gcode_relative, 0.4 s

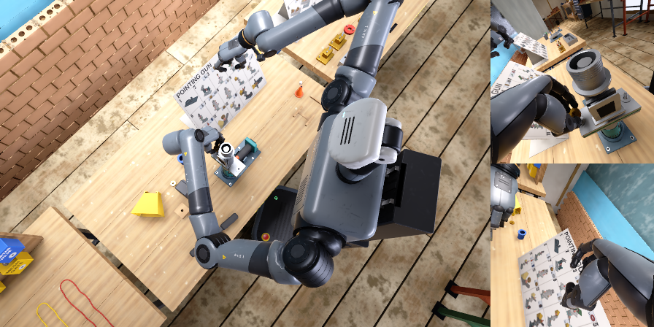R 470 -371 334, 0 0 -100, 94 34 1, 16, tips 17 24 108, 26 68 109, 6 44 75, -13 40 66. L 450 -96 215, -17 6 -98, 38 93 -1, 15, tips 18 -32 123, 25 -65 124, 6 -62 124, -14 -43 56. Base. Camera 229 252 1302, 8 -28 -96, -96 -28 0

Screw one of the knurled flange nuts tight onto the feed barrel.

T1 G91 G1 X0.0 Y0.0 Z0.0 A0.0 B0.0 C0.0 S15.5
T2 G91 G1 X0.9 Y-0.5 Z-3.5 A-0.4 B-1.0 C0.0 S0.5
